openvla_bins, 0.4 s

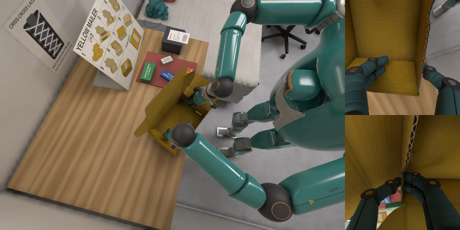R 81 -73 765, -42 10 90, -52 79 -32, 0, tips 0 -8 144, 12 6 146, -12 4 146. L 17 121 686, -6 26 96, 79 61 -11, 61, tips 0 40 146, 12 -35 146, -12 -42 147. Base. Camera 741, 5 -34 -94

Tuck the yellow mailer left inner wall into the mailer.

128 128 128 128 128 128 0 128 128 128 128 128 128 128 128 128 122 131 133 116 123 95 117 128 131 129 128 127 128 128 126 128 128 128 128
